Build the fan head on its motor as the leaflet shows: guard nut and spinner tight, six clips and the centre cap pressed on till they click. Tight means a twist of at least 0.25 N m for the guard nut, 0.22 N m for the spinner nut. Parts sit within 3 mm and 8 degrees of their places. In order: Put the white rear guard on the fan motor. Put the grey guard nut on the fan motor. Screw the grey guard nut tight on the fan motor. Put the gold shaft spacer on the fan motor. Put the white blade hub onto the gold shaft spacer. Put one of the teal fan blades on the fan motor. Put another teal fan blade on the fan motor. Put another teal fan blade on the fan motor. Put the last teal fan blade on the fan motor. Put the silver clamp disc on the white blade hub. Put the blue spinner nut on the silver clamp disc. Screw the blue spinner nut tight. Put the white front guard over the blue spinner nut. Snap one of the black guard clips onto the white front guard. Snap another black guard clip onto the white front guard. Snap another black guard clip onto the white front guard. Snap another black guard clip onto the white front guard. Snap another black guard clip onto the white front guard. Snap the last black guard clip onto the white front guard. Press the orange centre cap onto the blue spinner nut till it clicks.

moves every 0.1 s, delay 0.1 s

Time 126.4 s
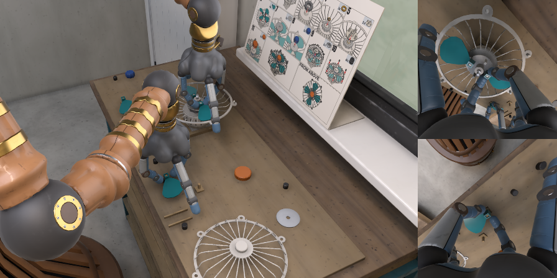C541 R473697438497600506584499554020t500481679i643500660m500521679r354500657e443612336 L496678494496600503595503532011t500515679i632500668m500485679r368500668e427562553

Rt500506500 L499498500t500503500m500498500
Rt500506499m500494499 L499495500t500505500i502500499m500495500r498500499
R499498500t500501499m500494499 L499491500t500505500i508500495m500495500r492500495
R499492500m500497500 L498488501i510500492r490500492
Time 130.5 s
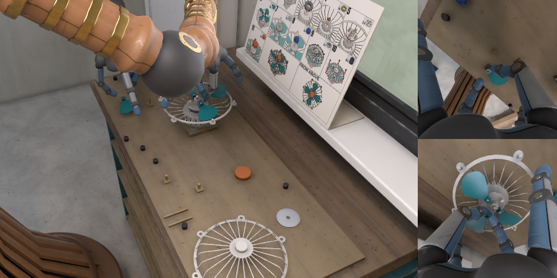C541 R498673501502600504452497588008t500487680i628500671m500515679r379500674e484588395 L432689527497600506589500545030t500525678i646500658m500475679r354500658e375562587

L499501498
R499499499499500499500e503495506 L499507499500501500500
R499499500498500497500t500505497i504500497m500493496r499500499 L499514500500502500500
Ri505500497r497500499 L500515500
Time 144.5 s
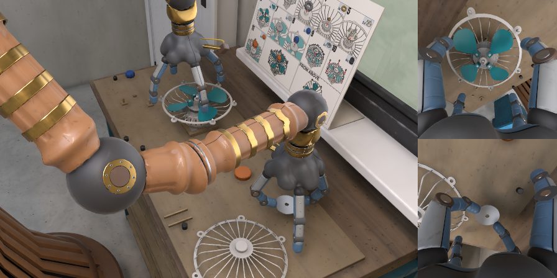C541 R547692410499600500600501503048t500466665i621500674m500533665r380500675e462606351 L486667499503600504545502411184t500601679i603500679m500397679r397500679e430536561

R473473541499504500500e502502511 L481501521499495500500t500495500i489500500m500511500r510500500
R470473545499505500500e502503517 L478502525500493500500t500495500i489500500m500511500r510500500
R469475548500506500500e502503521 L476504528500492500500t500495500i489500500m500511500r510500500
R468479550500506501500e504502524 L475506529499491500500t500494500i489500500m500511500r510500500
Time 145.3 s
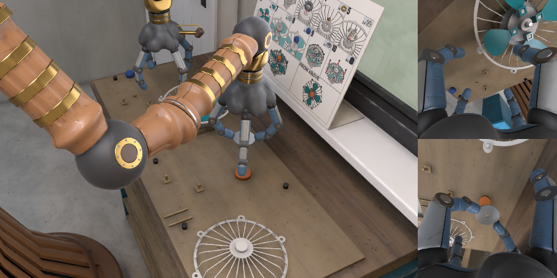C541 R522672451500600499599500486048t500466665i621500674m500533665r380500675e461610365 L468672522502600502565500424141t500584679i576500679m500424679r423500679e411535578

R466489551500506501500e506498535 L476510529500489500500t500491500i488500500m500512500r511500500
R467492552500506500500e506496536 L475511530500489501500t500491500i488500500m500512500r512500500e464517516
R467495552500506500500e505495537 L475512530500490501500t500491500i488500500m500512500r512500500e456524516
R466496552501506500500e504494539 L475512530500490500500t500490500i488500500m500512500r512500500e461518513
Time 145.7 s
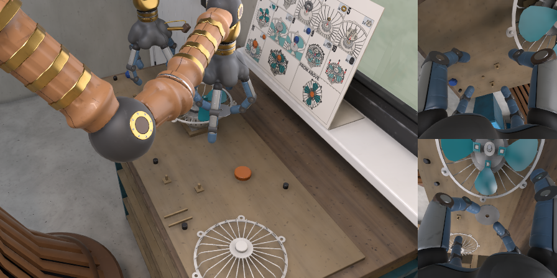C541 R508668474499600498597500476048t500466665i621500674m500533665r380500675e463609379 L457677536501600501576500435116t500573679i563500679m500437679r436500679e397539586

R468498550501506500500e502493538 L475512529500489500500t500488500i487500500m500513500r513500500
R472502543501505500500e501493535 L475512528500489500500t500488500i487500500m500513500r513500500
R479506533501503500500 L476512528500490500500t500488500i487500500m500513500r513500500e462517507
R488510518501502500500 L477511527500491500500t500487500i487500500m500513500r513500500e460520505
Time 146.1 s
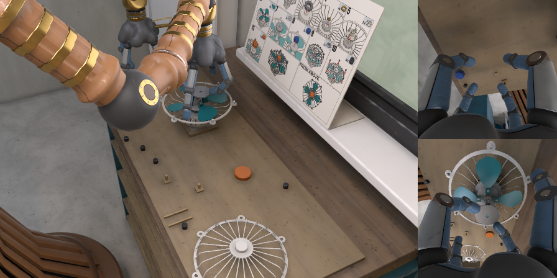C541 R495669496499600498595500468048t500466665i621500674m500533665r380500675e464607396 L447683549501600501586500449087t500559679i548500679m500452679r450500679e380545591

R495511506 L477511526500491500500t500487499i489500499m500511499r513500499e468513503
R499506500 L479510526500492501500t500487499i494500499m500506499r507500499e477507502
L481509524500493501500t500487500i496500500m500504500r505500500e479508501
L484507520500494500500t500499500i498500500m500502500r502500500e474511500
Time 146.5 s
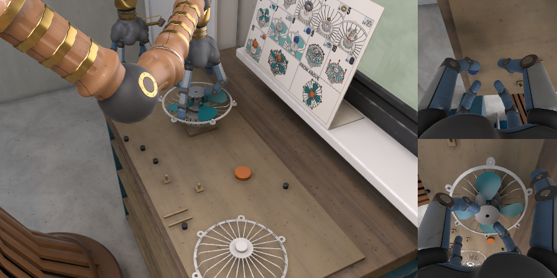C541 R493672499499600498594500467048t500466665i621500674m500533665r380500675e463606400 L437688562500600500592500460060t500543679i537500679m500463679r463500679e365550594

R500499498501500500500 L486505517500495500500t500498499i492500498m500508498r508500498e475514498
L488504514500497500500t500497500i499500500m500501500r501500500e483510498
L491502510501498500500t500496499i498500499m500502499r502500499
Lt500495499i496500498m500504498r505500498
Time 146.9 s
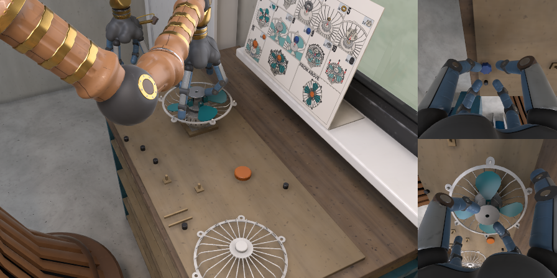C541 R493672499499600499594501467048t500466665i621500674m500533665r380500675e463607400 L431690569500600500594500466051t500538678i532500678m500468678r467500678e354555594

L499499500t500498501i502500501m500498501r498500501
L500499499500500500500t500499500i499500500m500501500r501500500
Lt500501501i504500502m500496502r496500502
Lt500499500
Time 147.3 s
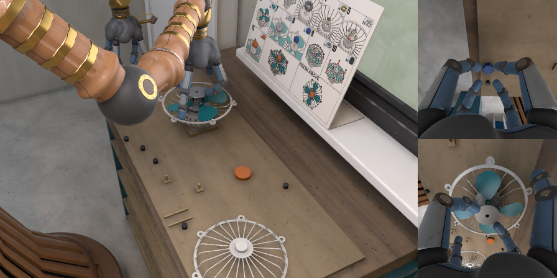C541 R493673499499600499594501467048t500466665i621500674m500533665r380500675e463607400 L431691570500600500594500467048t500535678i532500678m500468678r468500678e353555594

hold
hold
R500499498 L500498498r499500500
R501500497 L500498497
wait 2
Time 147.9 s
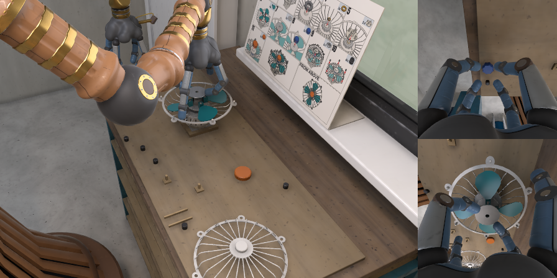C541 R493672499499600499594501467048t500466665i621500674m500533665r380500675e463607399 L431690570500600500594500467049t500534679i534500679m500466679r466500679e353554594

hold
R499499499500500499500 L499508499500495500500
R499500499 L499516499500491500500
R499504499 L500517499500494500500
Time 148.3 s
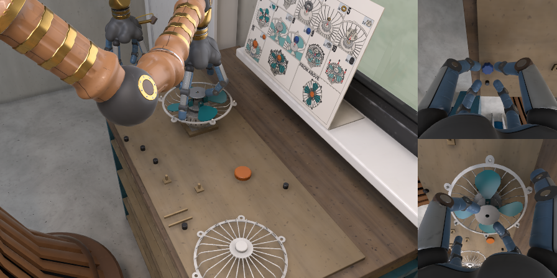C541 R493673499499600499594500467048t500466665i621500674m500533665r380500675e463607399 L431692570500600500595500470049t500534679i534500679m500466679r465500679e353556593

R499507498 L500514499501498500500
R499509498 L500508498
R499509498
R499505499
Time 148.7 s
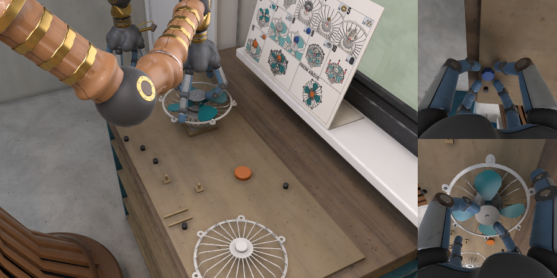C541 R493676499500600499594500467048t500466665i621500674m500534665r380500675e462608399 L431698570499600500597501475049t500534679i534500679m500466679r465500679e354561591

hold
hold
hold
hold
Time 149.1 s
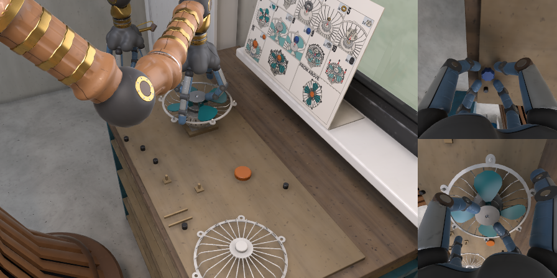C541 R493676499500600499594500467049t500466664i621500674m500534664r380500675e462608400 L431698570500600500597501475049t500534679i534500679m500466679r465500679e354561591

R500502498t500502499m501497499 Lt500498500i497500500m500503500r503500500
R500501498t500501500m500499500 L500499498t500492500i491500500m500509500r509500500
Rt500500501m500501501 Lt500489500i487500500m500512500r513500500
Rt500499502m500502503 Lt500488500i487500499m500513499r513500499
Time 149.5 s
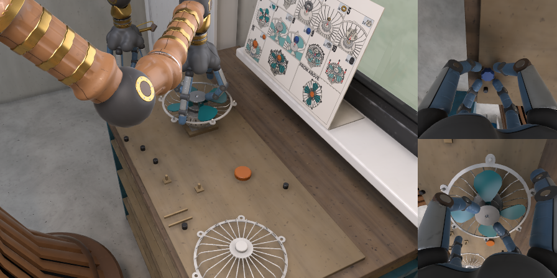C541 R493677499500600499594500467049t500465664i621500674m500534664r380500675e462608400 L431698570500600500597501475040t500530679i530500679m500470679r470500679e354561591

Rt500497504m500503504 Lt500496500i497500499m500503499r503500499
R500500498m500503505 Lt500497498i494500496m500506496r506500496
R500493499t500495505i510500494m500503504r489500494 Lt500494495i488500493m500512493r512500493
R499487499t500497503i517500490m500503503r484500490 L500498499t500491494i485500492m500515492r515500492
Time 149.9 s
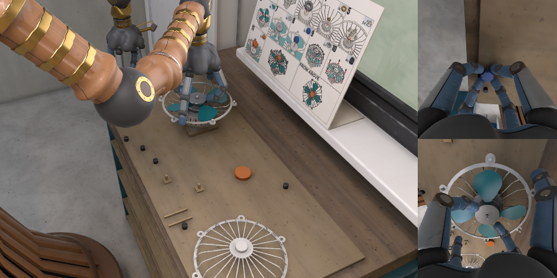C541 R493677499500600499594500467055t500463668i621500674m500537668r380500675e462608400 L431698570500600500597501475030t500525679i525500679m500475679r475500679e354561591

R499490498t500497503i519500488r484500490 L499492499
Rt500501500i515500489r485500489 L499485499t500492496
R499499498499500500500t500501500i509500493r489500492 L500481499
R499499499i506500495r492500494 L500481498
